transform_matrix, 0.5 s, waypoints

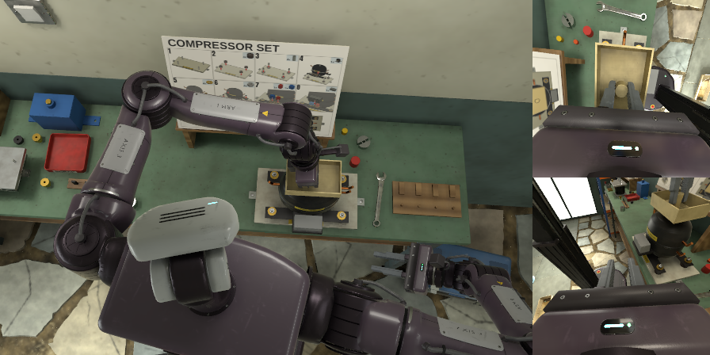R 248 -323 190, 0 92 -40, 100 0 0, 24. L 414 -122 216, 5 -25 -97, -98 -20 0, 21. Base. Camera 12 -103 1339, 31 8 -95, 26 -97 0
right matrix: 0.000 1.000 -0.003 0.248 0.401 0.003 0.916 -0.323 0.916 -0.001 -0.401 0.190; gripper: 0.024
left matrix: 0.195 -0.979 0.054 0.414 -0.947 -0.203 -0.248 -0.122 0.254 -0.003 -0.967 0.216; gripper: 0.021
base: 0.000 0.000 0.000

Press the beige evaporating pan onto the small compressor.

right matrix: 0.000 1.000 -0.003 0.248 0.401 0.003 0.916 -0.324 0.916 -0.001 -0.401 0.190
left matrix: 0.195 -0.979 0.055 0.414 -0.947 -0.203 -0.250 -0.122 0.256 -0.003 -0.967 0.213; gripper: 0.000
